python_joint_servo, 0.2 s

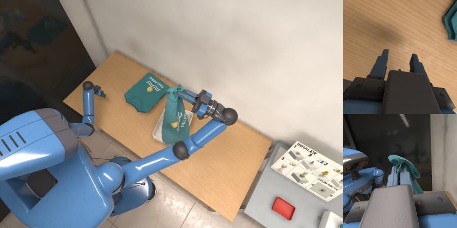R joints 28 86 62 134 -99 -24, 526 -269 1668, -26 94 23, 97 26 0, 8. L joints 38 13 106 5 -106 -19, 458 487 922, 23 7 -97, 29 -96 0, 50. Torso joints 695. Base. Camera 168 -511 2388, 32 27 -91, 63 -78 0
right.servo_j([0.481, 1.498, 1.074, 2.332, -1.735, -0.417])
right.gripper.move(0.008)
left.servo_j([0.665, 0.232, 1.854, 0.090, -1.854, -0.333])
left.gripper.move(0.050)
torso.move(0.695)
base.move(0.000, 0.000, 0.000)

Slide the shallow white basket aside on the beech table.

right.servo_j([0.480, 1.497, 1.076, 2.333, -1.733, -0.417])
right.gripper.move(0.006)
left.servo_j([0.558, 0.171, 1.941, 0.072, -1.867, -0.240])
